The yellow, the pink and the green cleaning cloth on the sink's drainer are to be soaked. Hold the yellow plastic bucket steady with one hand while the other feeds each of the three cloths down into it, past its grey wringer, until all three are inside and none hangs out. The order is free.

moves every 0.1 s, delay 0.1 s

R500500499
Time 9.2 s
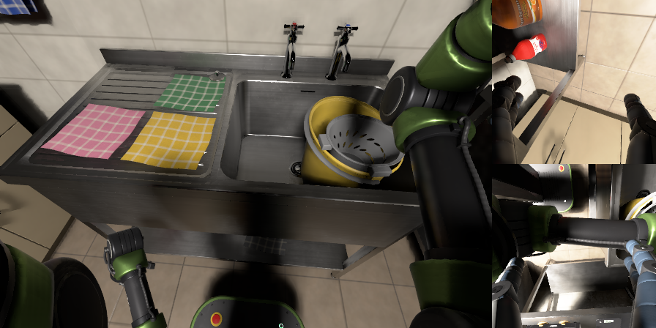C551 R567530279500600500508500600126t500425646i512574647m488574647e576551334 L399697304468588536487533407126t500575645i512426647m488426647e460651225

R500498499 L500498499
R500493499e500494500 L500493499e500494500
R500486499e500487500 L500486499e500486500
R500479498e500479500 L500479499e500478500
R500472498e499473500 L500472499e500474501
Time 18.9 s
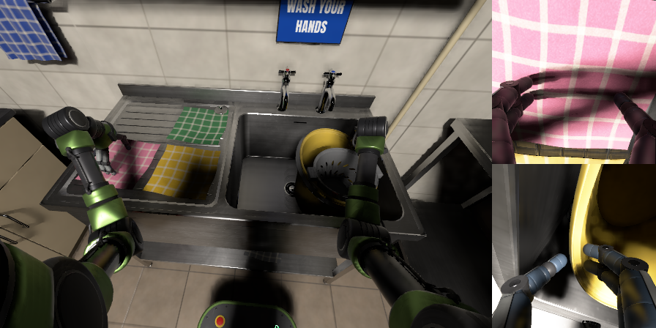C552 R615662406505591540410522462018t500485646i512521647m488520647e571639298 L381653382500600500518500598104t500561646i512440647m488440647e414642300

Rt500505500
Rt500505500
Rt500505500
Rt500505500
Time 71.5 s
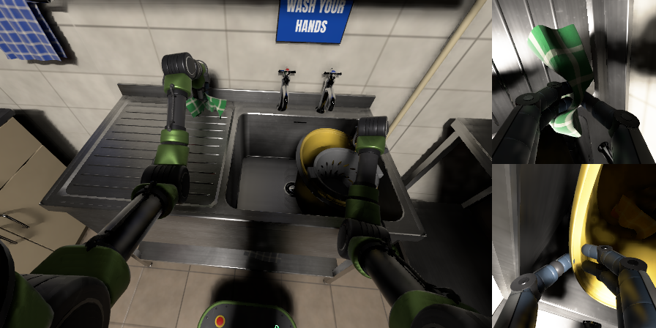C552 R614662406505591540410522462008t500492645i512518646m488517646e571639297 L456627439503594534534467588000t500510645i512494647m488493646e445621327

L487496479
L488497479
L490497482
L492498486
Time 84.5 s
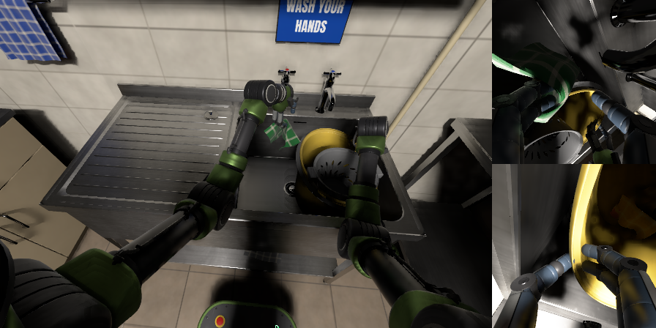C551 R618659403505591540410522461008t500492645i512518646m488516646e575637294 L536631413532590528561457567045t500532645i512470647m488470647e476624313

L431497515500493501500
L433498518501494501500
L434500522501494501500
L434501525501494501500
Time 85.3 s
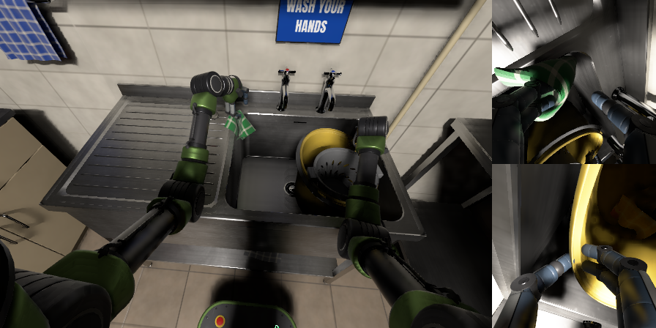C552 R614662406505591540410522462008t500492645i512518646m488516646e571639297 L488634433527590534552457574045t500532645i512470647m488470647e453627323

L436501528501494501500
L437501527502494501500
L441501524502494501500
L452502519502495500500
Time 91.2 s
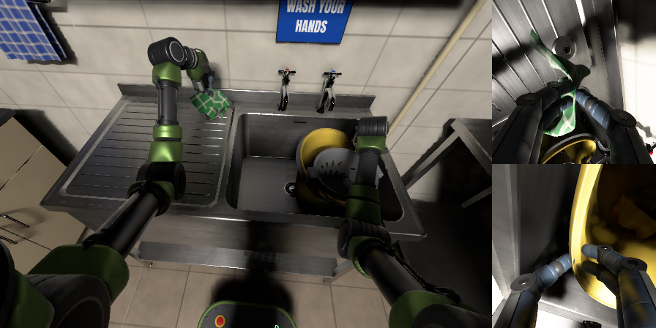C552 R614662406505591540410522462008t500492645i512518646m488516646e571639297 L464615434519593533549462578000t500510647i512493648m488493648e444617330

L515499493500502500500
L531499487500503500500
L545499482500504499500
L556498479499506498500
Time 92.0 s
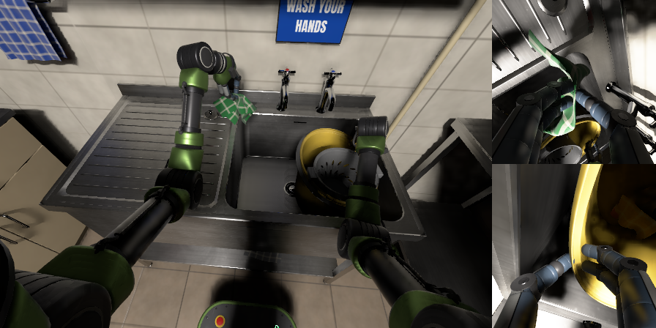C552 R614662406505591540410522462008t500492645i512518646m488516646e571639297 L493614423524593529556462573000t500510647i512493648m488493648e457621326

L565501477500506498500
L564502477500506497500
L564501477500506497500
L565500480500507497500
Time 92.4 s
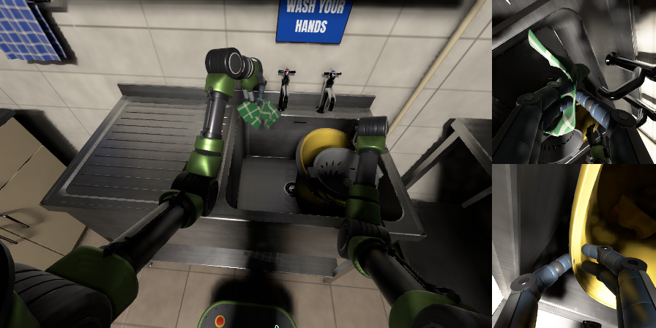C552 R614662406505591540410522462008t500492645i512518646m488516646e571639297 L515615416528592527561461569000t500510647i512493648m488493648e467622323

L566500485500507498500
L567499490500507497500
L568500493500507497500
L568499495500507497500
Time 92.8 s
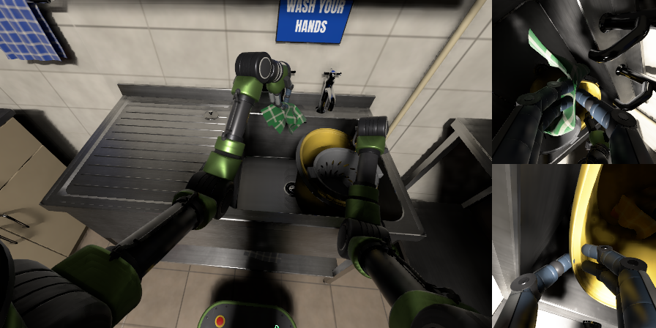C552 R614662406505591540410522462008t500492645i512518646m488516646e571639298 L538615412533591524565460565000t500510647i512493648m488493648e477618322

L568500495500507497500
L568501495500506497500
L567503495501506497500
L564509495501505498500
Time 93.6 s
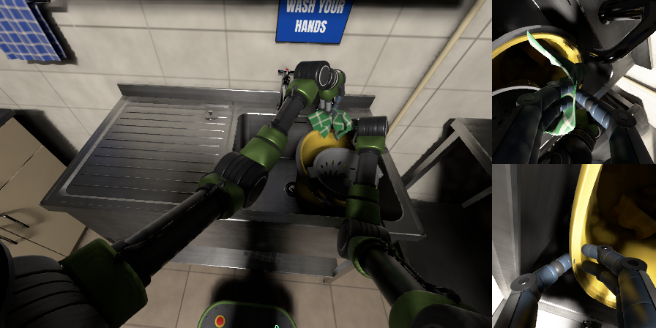C551 R618659403505591540410522461008t500492645i512518646m488516646e575637294 L584623406538590520569457558000t500510647i512493648m488493648e499599317

L512551497
L502556497
L497557497
L494555495
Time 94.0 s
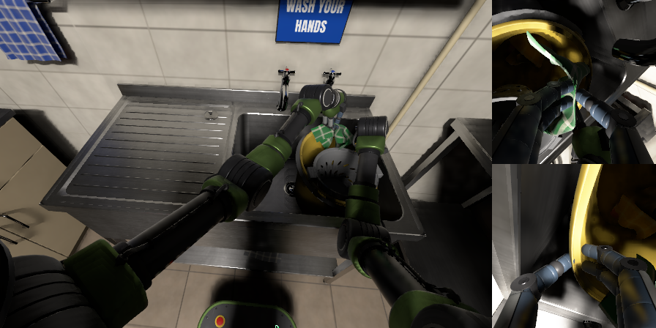C551 R618659403505591540410522461008t500492645i512518646m488516646e575637294 L586639406539590521569457558000t500510647i512493648m488493648e500601315

L491553493
L490551491
L489549490
L489545490
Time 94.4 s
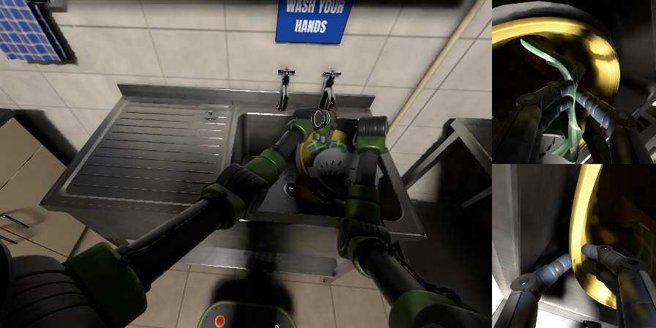C551 R618659403505591540410522461008t500492645i512518646m488516646e575637294 L583659403539590521569457558000t500510647i512493648m488493648e498608313

L489541491
L491532493
L494522495t500471483i500524487m500524487
Lt500479488i500516491m500516491
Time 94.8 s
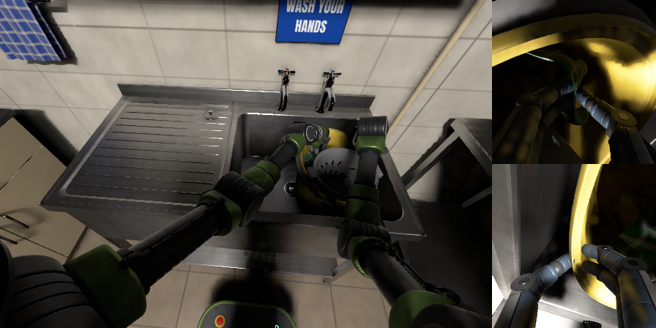C551 R618659403505591540410522461008t500492645i512518646m488516646e575637294 L581669402539590521569457558000t500510647i512493648m488493648e496612311

L498504497t500497495i500500496m500500496
Lt500510498i500489498m500489498
Lt500512500i500487499m500487499
Lt500514501i500487500m500486500
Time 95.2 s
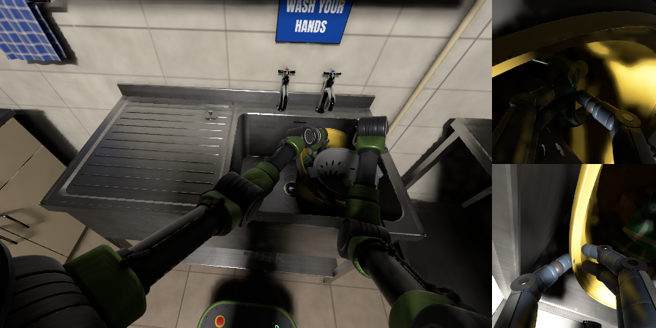C551 R618659403505591540410522461008t500492645i512518646m488516646e575637294 L581671402539590521569457558013t500516645i512486646m488486646e496612311

Lt500506501i500494501m500493501
Lm500498500
Lt500504500i500495500m500496500
Lt500511500i500489500m500489500
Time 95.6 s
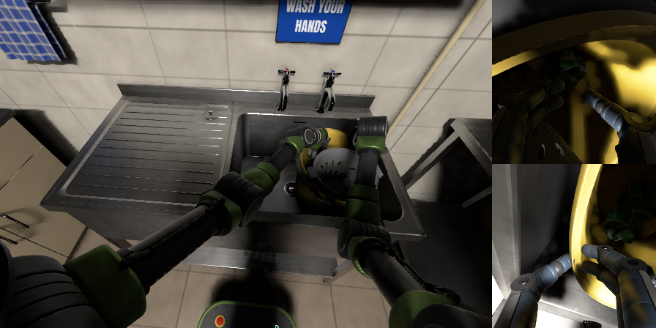C551 R618659403505591540410522461008t500492645i512518646m488516646e575637294 L581671402539590521569457558029t500524646i512478647m488478646e496612311

hold
Li500492500
hold
hold
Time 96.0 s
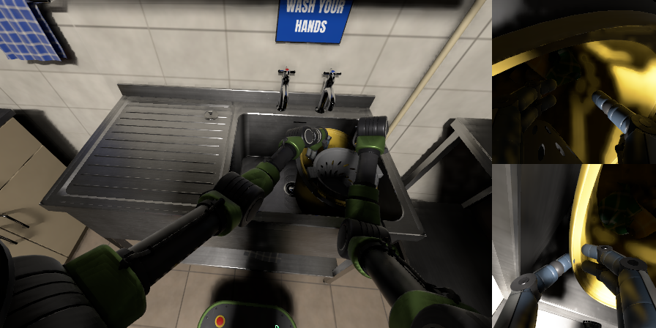C551 R618659403505591540410522461008t500492645i512518646m488516646e575637294 L581670402539590521569457558048t500533646i512468647m488468647e496612311

Lt500504500i500496500m500496500
L498497498t500512500i500488500m500488500
hold
hold
hold
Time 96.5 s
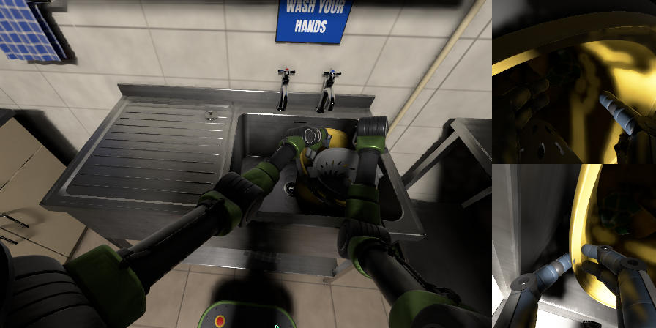C551 R618659403505591540410522461008t500492645i512518646m488516646e575637294 L581670402539590521569457558069t500544646i512458647m488458647e496612311

hold
Lt500504500i500496500m500496500
Lt500512500i500488500m500488500
Lt500512500i500488500m500488500
hold
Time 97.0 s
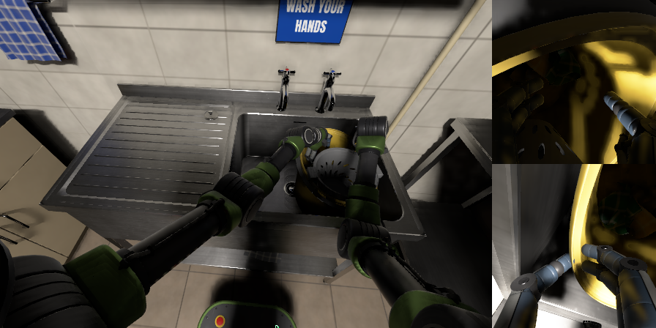C551 R618659403505591540410522461008t500492645i512518646m488516646e575637294 L581670402539590521569457558091t500555646i512447647m488447647e496612311

hold
hold
Lt500504500i500495500m500495500
Lt500512500i500487500m500487500
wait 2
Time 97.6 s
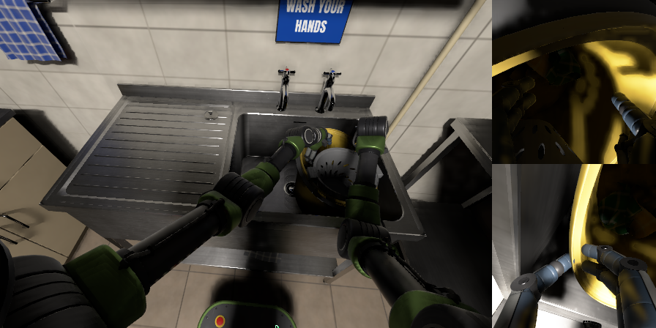C551 R618659403505591540410522461008t500492645i512518646m488516646e575637294 L581670402539590521569457558114t500566646i512435647m488435647e496612311

hold
Lt500501500
hold
hold
L499498498
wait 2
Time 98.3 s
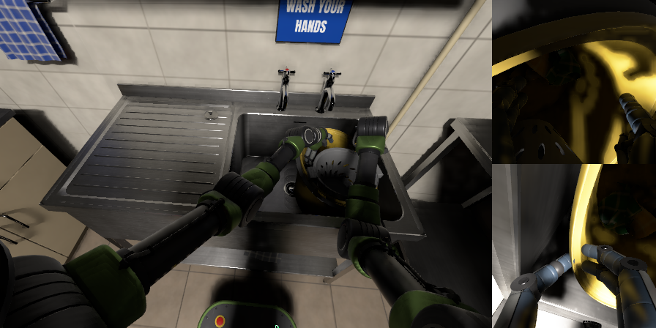C551 R618659403505591540410522461008t500492645i512518646m488516646e575637294 L581670402539590521569457558120t500569646i512432647m488432647e496611311

hold
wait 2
L497497497
hold
hold
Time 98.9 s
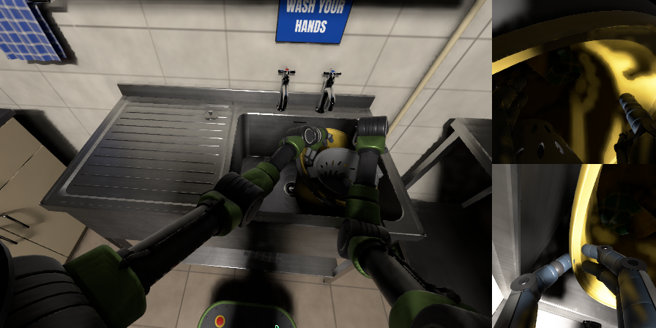C551 R618659403505591540410522461008t500492645i512518646m488516646e575637294 L581670402539590521569457558120t500569646i512432647m488432647e496612311

hold
hold
L499492499t500492500i500508500m500508500
L501483500t500496501i500502501m500502501
L503469503t500489503i500508502m500508502
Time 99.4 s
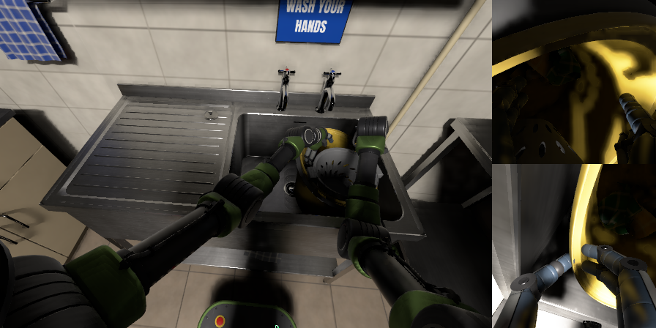C551 R618659403505591540410522461008t500492645i512518646m488516646e575637294 L581669402539590521569457558113t500566646i512436647m488436647e496613311

L505456505t500496500i500504500m500504500
L506445507t500491499i500509499m500509499
L506439508i500507499m500507499
L503437507t500492499i500509499m500509499
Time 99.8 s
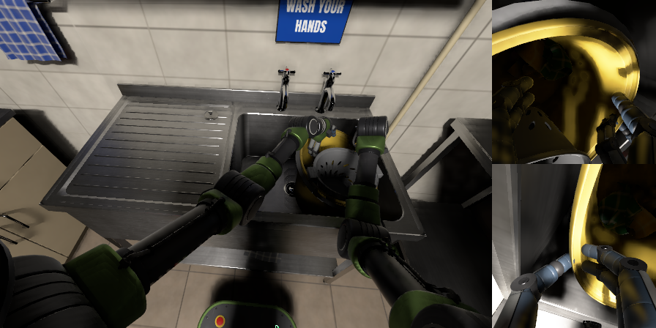C551 R618659403505591540410522461008t500492645i512518646m488516646e575637294 L583652404539590521569457558095t500556646i512444647m488444647e497608313

L496440505t500490499i500510499m500510499
L481452504500498501500t500489500i500511500m500511500
L465464504500497501500t500489500i500512500m500512500
L448480506500495501500t500488500i500512500m500512500
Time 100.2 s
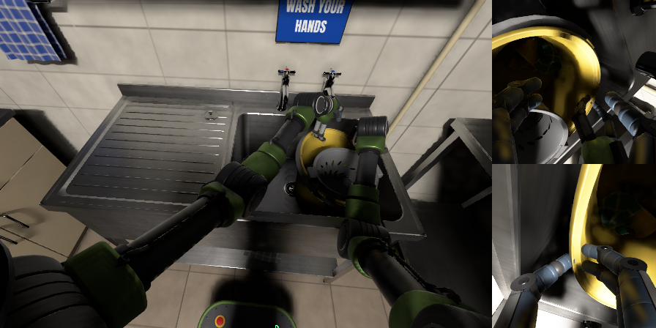C551 R618659403504591540410522461008t500492645i512518646m488516646e575637294 L581636406538590522569457559075t500546646i512454647m488454647e496607314

L436490508501494501500t500488500i500512500m500512500
L431495509501494501500t500497500i500502500m500502500
L430496509500494501500t500490498i500508499m500508499
L430496509500494502500t500497500i500503500m500503500
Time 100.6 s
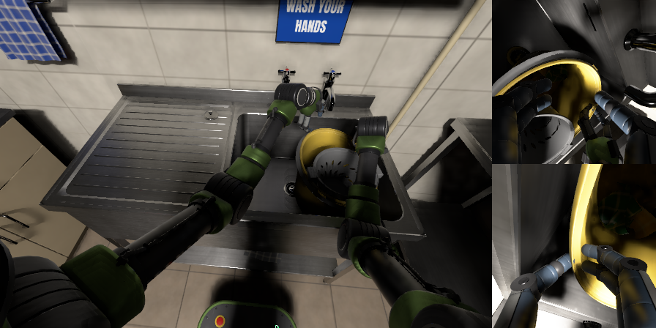C551 R618659403505591540410522461008t500492645i512518646m488516646e575637294 L557633410536590525564457563054t500535645i512464647m488464647e486618313

L430496509500494502500t500495499i500504499m500504499
L430497509501494502500t500489498i500509499m500509499
L431498510501494501500t500497500i500502500m500502500
L432499512501494501500t500503501i500500501m500500501
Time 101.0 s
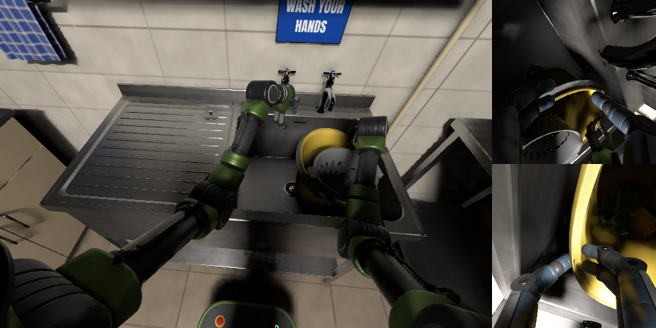C551 R618659403504591540410522461008t500492645i512518646m488516646e575637294 L535632413532590528561457567036t500525644i512472646m488472646e475625313

L433500516500494501500
L433500521500494501500
L433501524501494501500
L434501525501494501500
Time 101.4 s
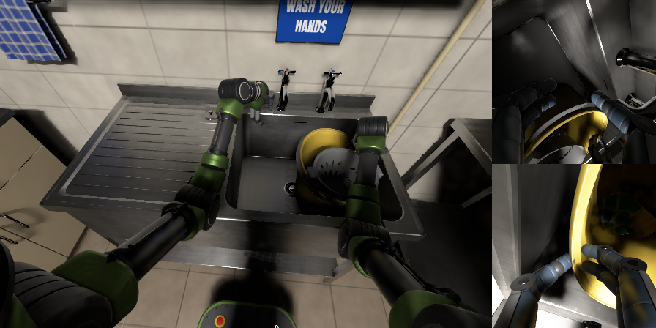C552 R614662406505591540410522462008t500492645i512518646m488516646e571639298 L509635424530590531557458571046t500532646i512469647m488469647e462629319

L436501525501494501500
L436501526501494501500
L436500527501494501500
L436500528502494501500
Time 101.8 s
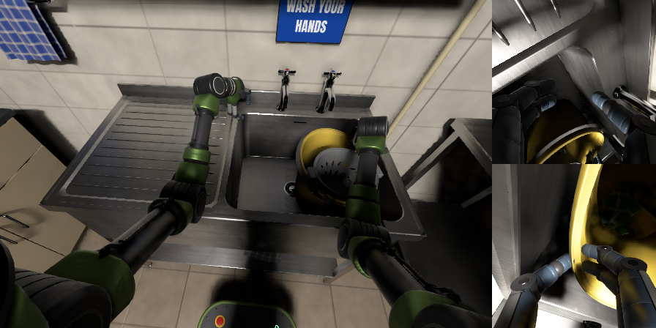C552 R614662406505591540410522462008t500492645i512518646m488516646e571639297 L490635432527590533553458574046t500532646i512469647m488469647e453627323

L436501528502494501500
L439501527502494501500
L443501525501494500500
L455500519501495500500
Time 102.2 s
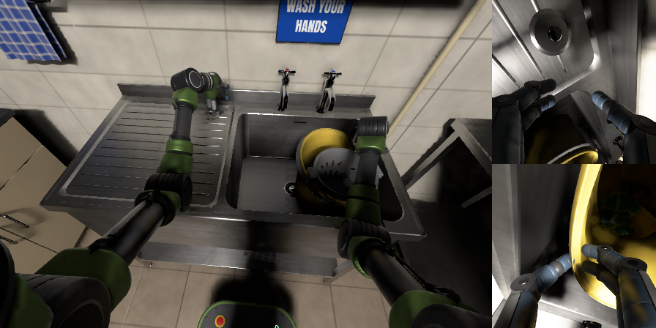C552 R614662406505591540410522462008t500492645i512518646m488516646e571639297 L470636442524590536548457576046t500532646i512469647m488469647e444621327

L467500512
L482499506
L492499502
hold
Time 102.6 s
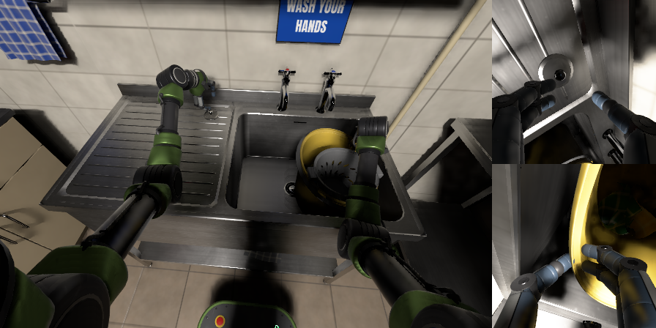C552 R614662406505591540410522462008t500492645i512518646m488516646e571639297 L459636447523590537545456578046t500532646i512469647m488469647e441619329

hold
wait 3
L501500499
hold
hold
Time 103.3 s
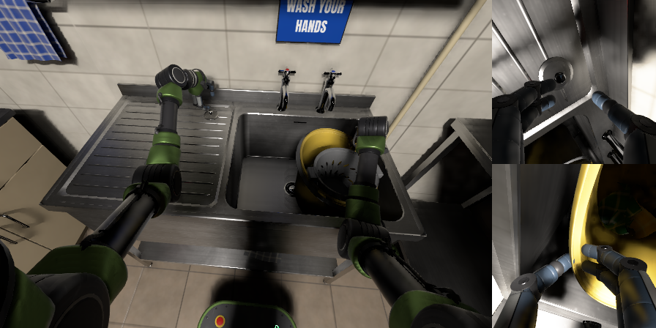C552 R614662406505591540410522462008t500492645i512518646m488516646e571639297 L459636447522590538545456578046t500532646i512469647m488469647e441619329

hold
L499506499
L499513499
L499521499
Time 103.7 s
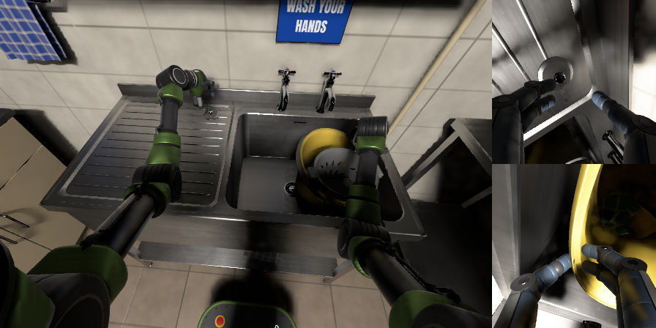C552 R614662406505591540410522462008t500492645i512518646m488516646e571639297 L459638447522590537546456578046t500532646i512469647m488469647e441619329

L499524500
L500522502
L502517505
L505509507
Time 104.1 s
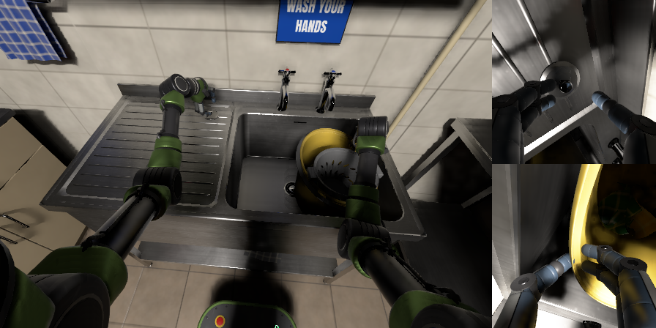C552 R614662406505591540410522462008t500492645i512518646m488516646e571639297 L459646448522590537545456578046t500532646i512469647m488469647e441620328

L508504509
L510501510
L511499510
L512499509
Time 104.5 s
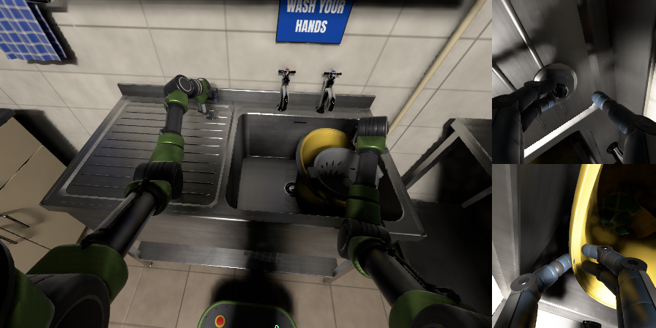C552 R614662406505591540410522462008t500492645i512518646m488516646e571639297 L462647452522590537545456578046t500532646i512469647m488469647e442616331

L512499509
L512499508
L512499508
L512499508
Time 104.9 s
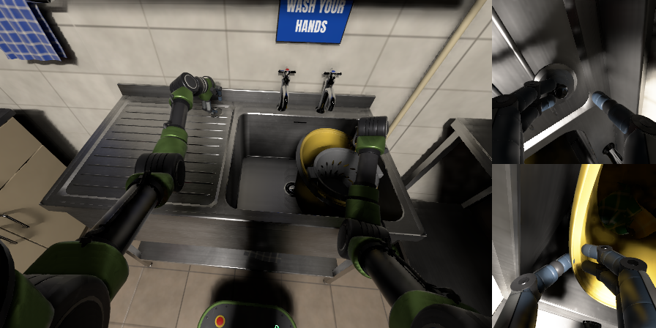C552 R614662406505591540410522462008t500492645i512518646m488516646e571639297 L467647455522590537545456578046t500532646i512469647m488469647e444611334

L512498507
L509498504
L505497501
L499495495
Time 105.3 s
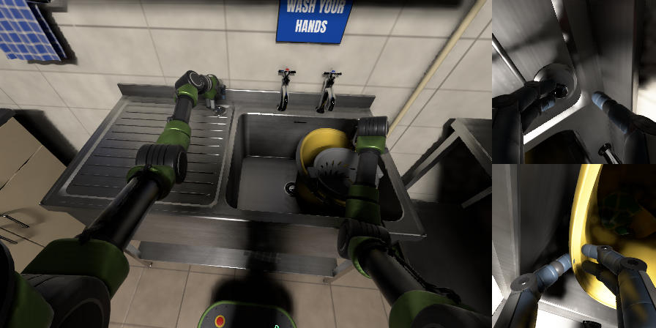C552 R614662406505591540410522462008t500492645i512518646m488516646e571639297 L470647457522590537545456578046t500532646i512469647m488469647e446606336

L495490490
L492481487
L491472486
L493469487
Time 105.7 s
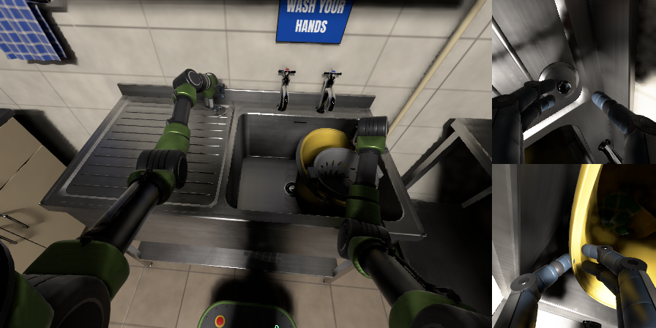C552 R614661406505591540410522462008t500492645i512518646m488516646e571639297 L468641454522590538545456578046t500532646i512469647m488469647e445611333

L494471488
L497480491
hold
hold
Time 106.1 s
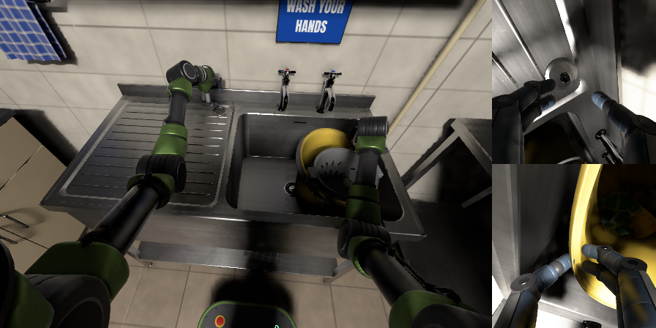C552 R614662406505591540410522462008t500492645i512518646m488516646e571639297 L467635452522590538545456578046t500532646i512469647m488469647e444613333

hold
hold
hold
Rt500507497i500494498m500495499 L497497494t500501500i500498500m500498500
Rt500501500i500499500m500499500 L494494488500500501500t500504500i500496500m500496500
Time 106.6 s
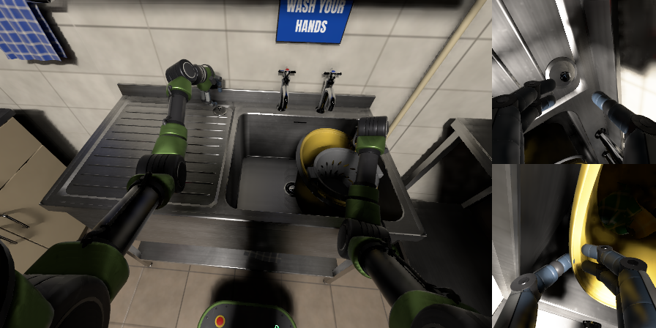C552 R614661406505591540410522462008t500492645i512518646m488516646e571639297 L466634451522590538545456578047t500533646i512468647m488469647e444613332

R499498499t500498500i500502500m500502500 L489490476499499502500t500506500i500494500m500494500
R499497499t500497500i500503500m500503500 L485485467498499503500t500503500i500497500m500496500
R498491498t500497499i500504500m500504500 L481481458497500503500t500508500i500492500m500492500
R497482498t500501499i500500499m500501500 L478479452496500503500t500504500i500496500m500496500
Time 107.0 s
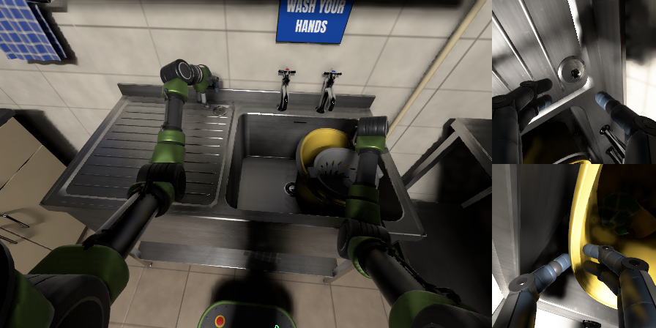C552 R614661406505591540410522462014t500489645i512521647m488519646e571639297 L462630442520591536546459578057t500537646i512464647m488464647e443620328

R496468497t500488499i500507500m500508500 L476478450496500504500t500511500i500489500m500489500
R496456495t500489500i500504500m500505500 L476478450496500504500t500503500i500497500m500497500
R501449489t500482501i500513501m500513501 L477479452496500504500t500510500i500490500m500490500
R508447482t500493501i500505501m500506501 L478480456496499503500t500504500i500496500m500496500
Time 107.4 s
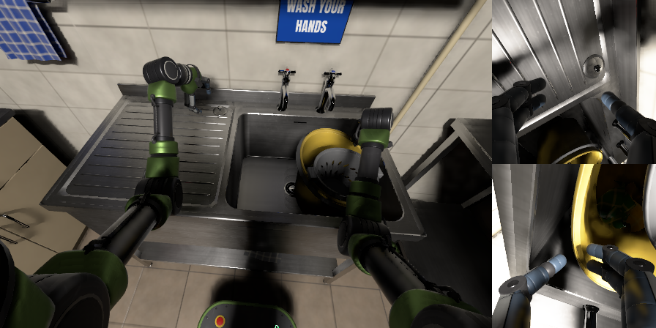C552 R613648404505591540410522462031t500477645i512526647m488525646e571637300 L454623426516593533548463580072t500545646i512456647m488456647e440627323

R517449475t500488500i500512500m500513500 L484485465496499503500t500509500i500491500m500491500
R523451472t500495500i500506500m500507500 L489489475
R522458474t500487500i500513500m500514500 L494494485
R518468479t500483500i500518500m500518500
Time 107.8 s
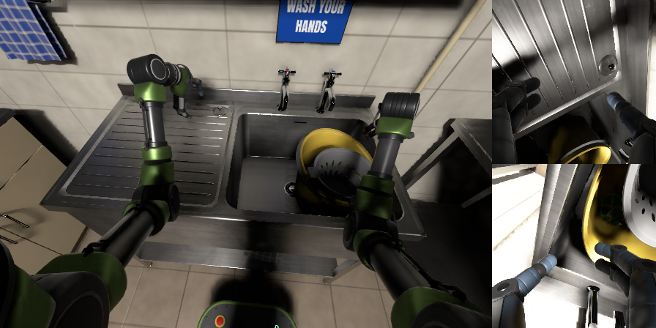C552 R620631395505591541410522462057t500465646i512539647m488539647e576635301 L450619417513594530548467581089t500554646i512448647m488448647e438630321

R510480487t500479500i500521500m500521500
Ri500513499m500513500
Ri500504499m500504500
R500498498
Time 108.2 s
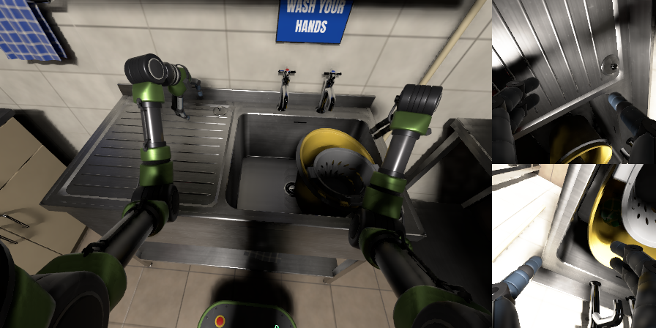C552 R622627393505591540410522462090t500447646i512554647m488555647e578634301 L450619416513595530548468582089t500554646i512448647m488448647e438630321

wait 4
R499500499
hold
hold
hold
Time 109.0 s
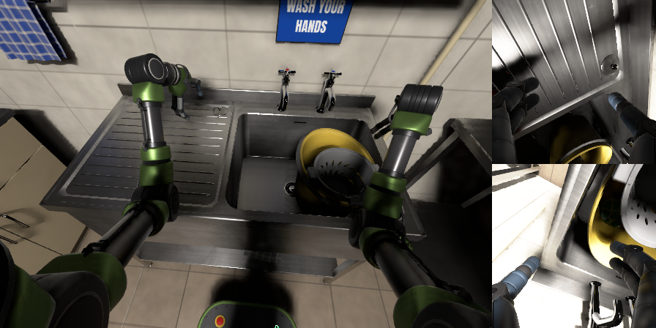C552 R622627393505591540410522462090t500446646i512553647m488554647e578634301 L450619416513595530548468582089t500554646i512448647m488448647e438629321

hold
hold
hold
hold
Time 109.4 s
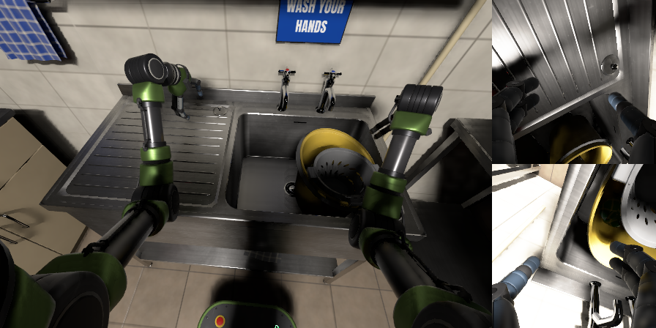C552 R622627393505591540410522462090t500446646i512553647m488554647e578634301 L450619416513595530548468582089t500554646i512448647m488448647e438629321

hold
hold
hold
hold
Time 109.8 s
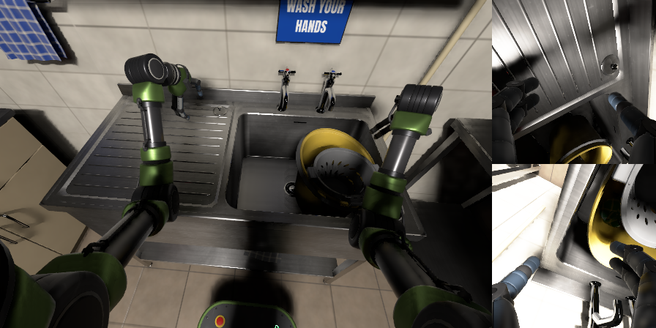C552 R622627393505591540410522462090t500446646i512553647m488554647e578634301 L450619416513595530548468582089t500554646i512448647m488448647e438630321

done
